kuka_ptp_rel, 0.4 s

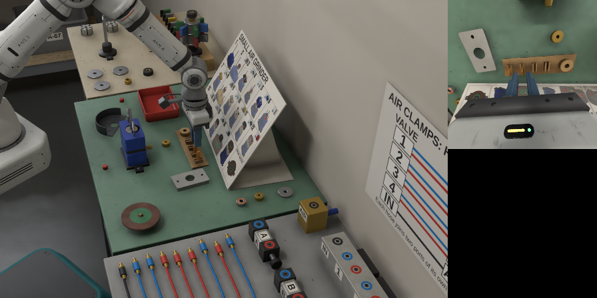R joints 44 41 99 0 40 -15, 464 -387 63, 0 0 -100, 48 88 0, 17. Torso joints 544. Base. Camera -528 -1378 1128, 59 52 -62, 67 -74 1

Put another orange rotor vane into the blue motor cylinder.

PTP_REL {A1 0.00, A2 0.92, A3 0.02, A4 -0.01, A5 -0.96, A6 0.01}
